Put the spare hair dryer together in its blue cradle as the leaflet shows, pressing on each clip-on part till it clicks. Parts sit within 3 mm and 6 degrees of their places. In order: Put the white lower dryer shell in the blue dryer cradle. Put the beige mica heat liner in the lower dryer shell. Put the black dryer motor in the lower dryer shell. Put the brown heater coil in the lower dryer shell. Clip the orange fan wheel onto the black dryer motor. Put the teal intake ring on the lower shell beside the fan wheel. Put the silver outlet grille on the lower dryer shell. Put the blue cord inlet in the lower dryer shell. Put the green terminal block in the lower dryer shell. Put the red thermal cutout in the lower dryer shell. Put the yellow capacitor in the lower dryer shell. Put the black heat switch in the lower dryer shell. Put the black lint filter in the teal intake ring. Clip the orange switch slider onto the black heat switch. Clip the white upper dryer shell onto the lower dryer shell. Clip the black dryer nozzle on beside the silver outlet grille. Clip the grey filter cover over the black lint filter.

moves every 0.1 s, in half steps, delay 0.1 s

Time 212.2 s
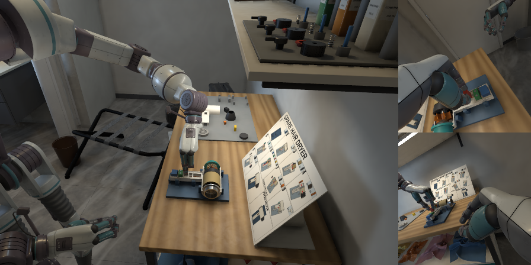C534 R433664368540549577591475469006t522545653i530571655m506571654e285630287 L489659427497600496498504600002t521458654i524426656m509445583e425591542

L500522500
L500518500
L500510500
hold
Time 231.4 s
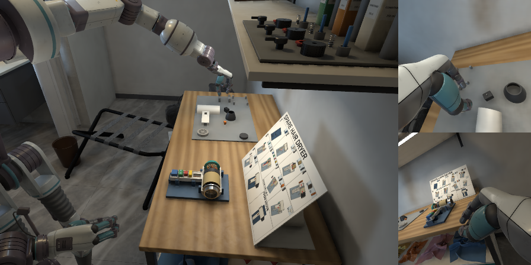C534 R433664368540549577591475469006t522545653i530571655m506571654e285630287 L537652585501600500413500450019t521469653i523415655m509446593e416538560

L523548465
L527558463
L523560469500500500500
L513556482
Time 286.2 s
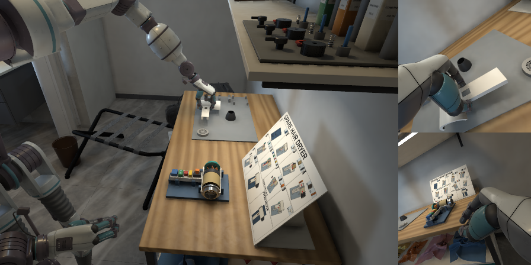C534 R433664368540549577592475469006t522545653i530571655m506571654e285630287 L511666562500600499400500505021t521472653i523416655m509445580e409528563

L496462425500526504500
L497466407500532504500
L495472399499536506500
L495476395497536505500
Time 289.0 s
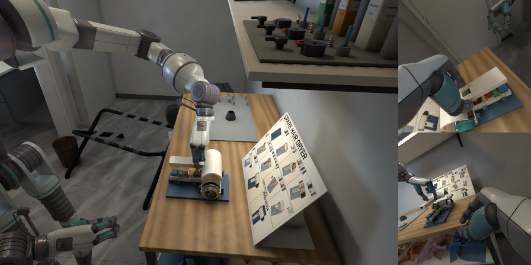C534 R433664368540549577591475469006t522545653i530571655m506571654e285630287 L501651425501600499505501600022t522472653i523416655m509444579e439574540

L500506500500500500500
hold
hold
L500502500499502497500
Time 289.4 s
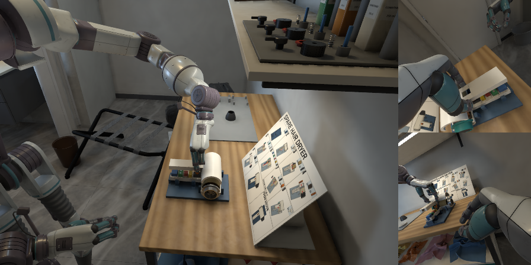C534 R433664368540549577591475469006t522545653i530571655m506571654e285630287 L501654425501600499505501600022t522472653i523416655m509444579e439576539

L502506501499506497500
L502506501499506497500
L502506501499504497500
L500508500
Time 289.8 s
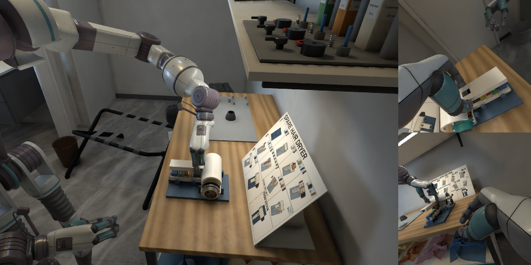C534 R433664368540549577591475469006t522545653i530571655m506571654e285630287 L501655425503600498508502600022t522472653i523416655m509444579e439576539

L499514502
L500518500
L500522500
L500524500
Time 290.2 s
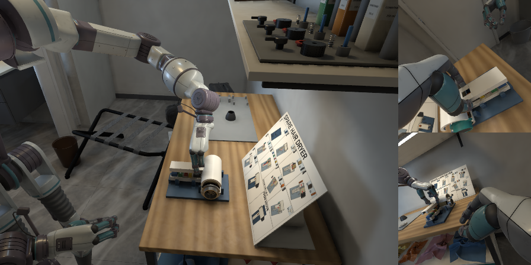C534 R433664368540549577591475469006t522545653i530571655m506571654e285630287 L501658425503600498509502600022t522472653i523416655m509444579e439577539

L500526500
L500522500
L499518502
L500510500
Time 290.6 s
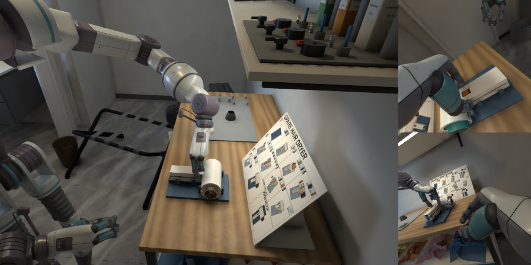C534 R433664368540549577592475469006t522545653i530571655m506571654e285630287 L501663425503600498509502600022t522472653i523416655m509444579e439580537

L500504500
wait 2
Lt502474494i503524493
L500502500
L500506500
L500510500
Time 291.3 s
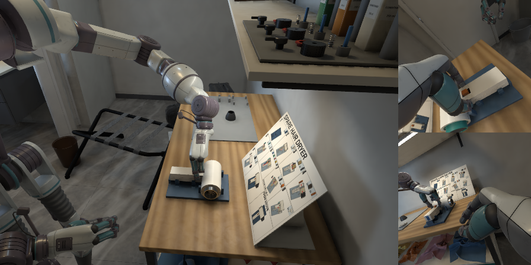C534 R433664368540549577591475469006t522545653i530571655m506571654e285630287 L501664425503600498509502600021t522472653i523416655m509444579e439580537

L500512500
L503514499
hold
hold
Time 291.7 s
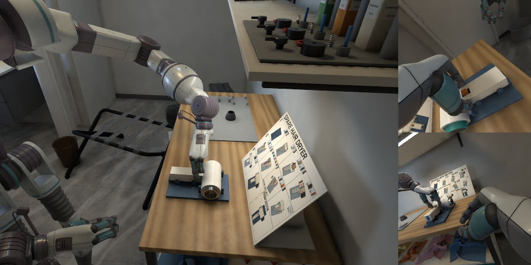C534 R433664368540549577591475469006t522545653i530571655m506571654e285630287 L501664425504600498509502600021t522472653i523416655m509444579e439581537

hold
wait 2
L502508501
L502502501
L503498499
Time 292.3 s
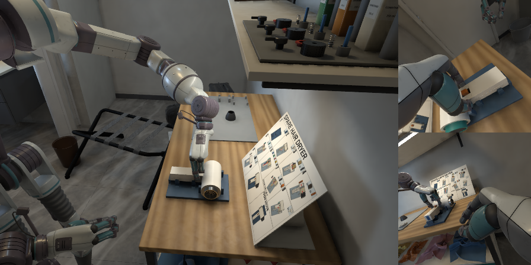C534 R433664368540549577591475469006t522545653i530571655m506571654e285630287 L501664425504600498509502600021t522472653i523416655m509444579e439581537

L501494498500500500500
L501492498
hold
L500496500
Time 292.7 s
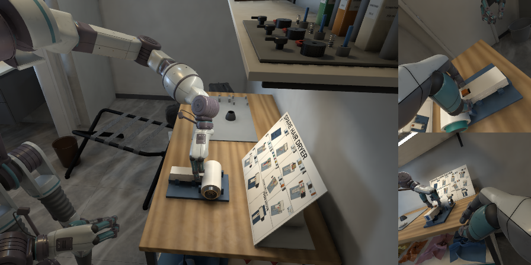C534 R433664368540549577591475469006t522545653i530571655m506571654e285630287 L501664425503600498509501600021t522472653i523416655m509444579e439580537

hold
hold
L500502500
L500506500t502480495i503519495
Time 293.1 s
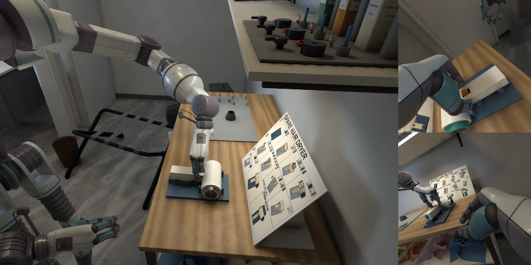C534 R433664368540549577591475469006t522545653i530571655m506571654e285630287 L501664425503600498509501600021t522472653i523416655m509444579e439580537

L500506500t500493499i501507499
Lt500501500i500499500
hold
Lt500501500i500499500
hold
Lt500502500i500497500
